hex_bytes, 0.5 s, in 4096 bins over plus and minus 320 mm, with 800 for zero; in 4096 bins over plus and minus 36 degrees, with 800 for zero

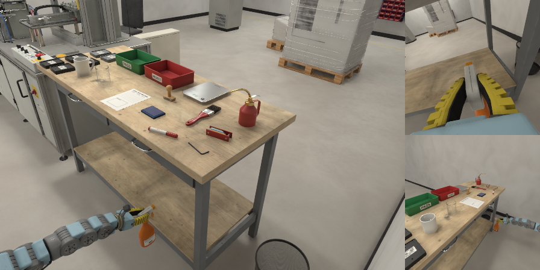R -234 1040 906, 67 37 65, 69 0 -72, 20. Base. Camera 1555, 2 55 84, 100 -3 0

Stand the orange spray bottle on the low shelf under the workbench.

73080085B87F7FF7D3EE5800800800
